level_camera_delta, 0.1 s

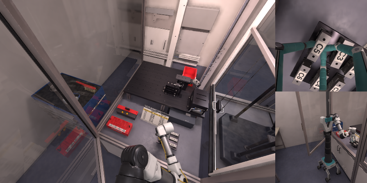R 246 1195 393, 0 100 0, 39 0 92, 14, tips 0 -20 197, 3 9 195, -4 9 194. Base. Head -80 49. Camera 1293, 0 75 66, 100 0 0

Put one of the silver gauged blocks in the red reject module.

R500498501500500500530t500539484i468474479m532475479 E501500
